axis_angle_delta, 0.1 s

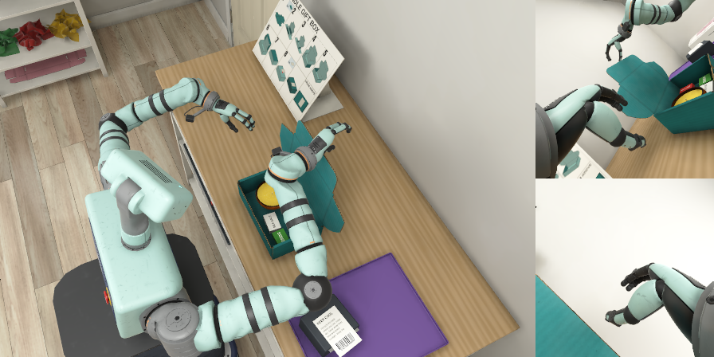R 631 53 1204, 78 18 -60, 59 14 80, 50, tips 13 8 104, 18 71 105, 4 71 105. L 465 329 1012, 41 -50 -77, -49 59 -64, 60, tips 12 -3 104, 18 -76 105, 3 -76 105. Base. Camera 142 -561 2202, 23 49 -84, 91 -41 1

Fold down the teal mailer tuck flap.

right position: -0.6 -0.1 -2.3; rotation: 0.27 -0.96 0.03 2.6; gripper: 4.9; thumb: 0.0 0.0 0.0; index: 0.0 0.0 0.0; middle: 0.0 0.0 0.0
left position: 0.0 0.0 0.0; gripper: 6.0; thumb: 0.0 0.0 0.0; index: 0.0 0.0 0.0; middle: 0.0 0.0 0.0
base: 0.0 0.0 0.0
